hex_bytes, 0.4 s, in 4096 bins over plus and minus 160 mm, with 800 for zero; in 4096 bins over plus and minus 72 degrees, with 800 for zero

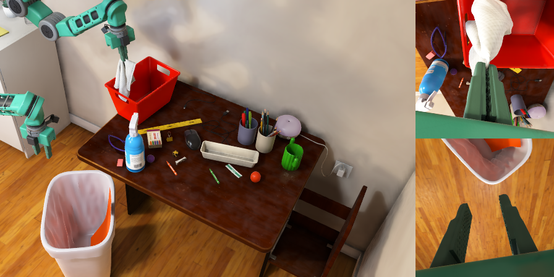R -522 1269 1142, 0 100 -1, 94 0 -34, 39. L -266 1120 1558, 13 99 -7, 76 -5 65, 2. Base. Camera 2184, 5 70 71, 100 -7 0

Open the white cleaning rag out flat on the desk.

8008008008008008009F07288AB6237BA75E837FF8800800800
